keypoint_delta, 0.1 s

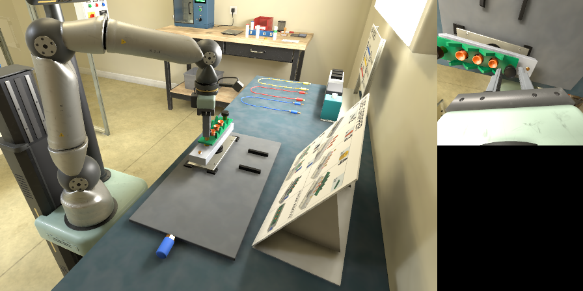R -26 401 719, 0 100 0, -3 0 -100, 36. Camera 529, 1 54 84, 100 -2 0

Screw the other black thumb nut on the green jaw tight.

R501500499498500479500500523
